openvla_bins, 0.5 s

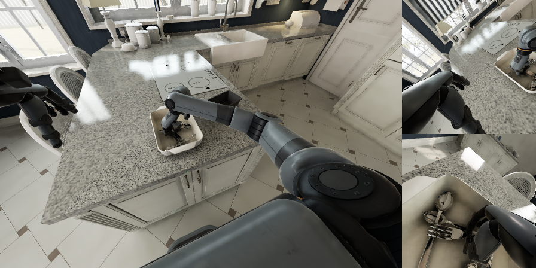R -140 -5 716, 20 57 80, -94 35 -1, 0, tips 17 37 107, 24 52 108, 6 45 65, -13 41 58. L -344 -24 332, 0 65 76, 38 70 -60, 96, tips 17 13 122, 29 -106 123, 6 -107 125, -18 -107 121. Camera 556, 0 -65 -76

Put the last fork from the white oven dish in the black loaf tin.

130 130 122 124 120 116 0 128 128 128 128 127 127 128 128 127 128 129 127 128 128 128 128 128 128 255 128 128 128 128 128 128 128 128 128 128 128 128
